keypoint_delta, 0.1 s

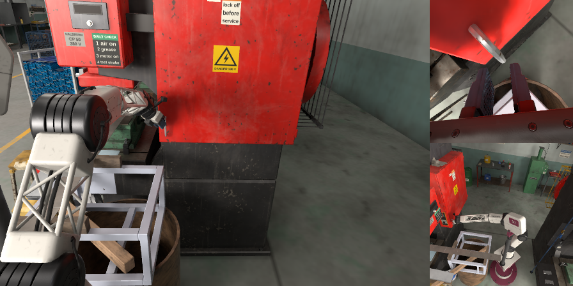R -254 539 1282, 35 76 54, 84 0 -54, 24. Camera 1714, 2 44 90, 100 -5 0

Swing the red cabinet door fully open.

R515513504483500504488501512
